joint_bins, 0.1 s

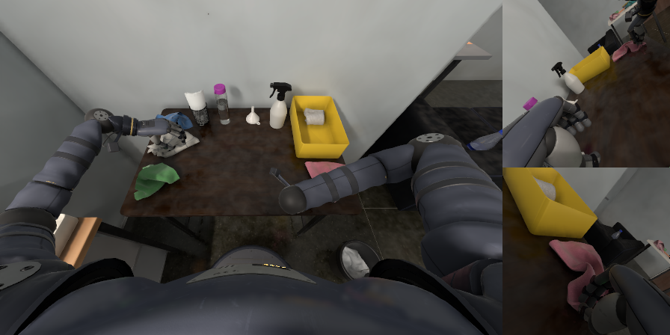R joints 72 33 -119 127 38 -115 160, 369 -211 720, 9 -14 -99, 54 -82 17, 0, tips 16 44 121, 21 57 124, 4 58 123, -12 55 121, -28 58 109. L joints 32 52 -27 82 107 -70 -68, 545 290 804, 11 -30 -95, -33 89 -32, 40, tips 15 -19 124, 21 -75 126, 4 -75 126, -13 -75 121, -27 -77 109. Torso joints 604. Base. Head 0 57. Camera 120 0 1302, 54 0 -84, 0 -100 0

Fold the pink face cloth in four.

135 127 126 133 131 128 127 0 128 128 128 128 128 128 128 128 128 128 128 128 128 128 128 128 128 128 128 128 128 128 107 128 128 128 128 128 128 128 128 128 128 128 128 128 128 128 127 128 128 128 128 128
